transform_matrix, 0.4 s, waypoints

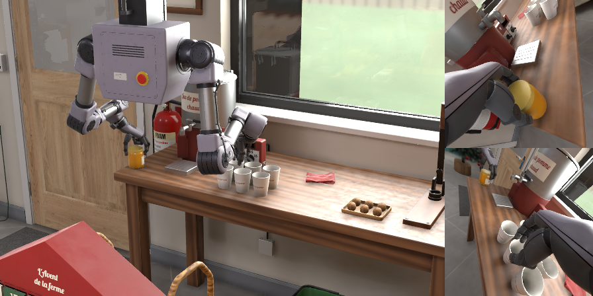R 350 -201 952, 1 15 -99, 76 64 10, 32, tips 15 23 124, 23 70 125, 5 70 125, -13 71 121, -33 71 109. L 468 348 869, 1 0 -100, -56 83 0, 65, tips 15 -4 125, 24 -86 126, 5 -83 126, -11 -41 66, -27 -38 60. Base. Camera -1952 -1224 1850, 86 41 -32, 43 -90 -1
right matrix: -0.647 0.762 0.010 0.350 0.755 0.639 0.145 -0.201 0.104 0.102 -0.989 0.952; gripper: 0.032; thumb: 0.015 0.023 0.124; index: 0.023 0.070 0.125; middle: 0.005 0.070 0.125; ring: -0.013 0.071 0.121; little: -0.033 0.071 0.109
left matrix: -0.831 -0.557 0.006 0.468 -0.557 0.831 0.000 0.348 -0.005 -0.003 -1.000 0.869; gripper: 0.065; thumb: 0.015 -0.004 0.125; index: 0.024 -0.086 0.126; middle: 0.005 -0.083 0.126; ring: -0.011 -0.041 0.066; little: -0.027 -0.038 0.060
base: 0.000 0.000 0.000

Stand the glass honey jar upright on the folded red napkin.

right matrix: -0.650 0.760 0.002 0.349 0.751 0.643 0.151 -0.201 0.114 0.100 -0.988 0.952; gripper: 0.031; thumb: 0.015 0.024 0.124; index: 0.022 0.070 0.125; ring: -0.012 0.070 0.121
left matrix: -0.831 -0.556 0.006 0.468 -0.557 0.831 0.001 0.349 -0.005 -0.002 -1.000 0.870; gripper: 0.045; thumb: 0.017 -0.048 0.115; index: 0.022 -0.063 0.122; middle: 0.005 -0.062 0.119; ring: -0.011 -0.041 0.061; little: -0.027 -0.038 0.056
